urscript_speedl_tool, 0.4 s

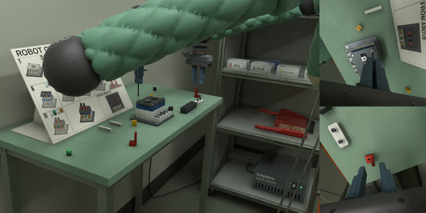R 184 349 1427, 0 100 0, -76 0 65, 26. L -62 277 1116, 0 100 0, -51 0 86, 3. Base. Camera 1224, 1 32 95, 100 -4 0

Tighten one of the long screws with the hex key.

speedl(in_tool([0.000, 0.000, 0.000, 0.00, 0.00, 0.00]), a=5) # right
rq_move(194) # right
speedl(in_tool([-0.003, -0.002, 0.030, 0.00, 0.00, 0.00]), a=5) # left
rq_move(255) # left
set_base([0.000, 0.000, 0.000])
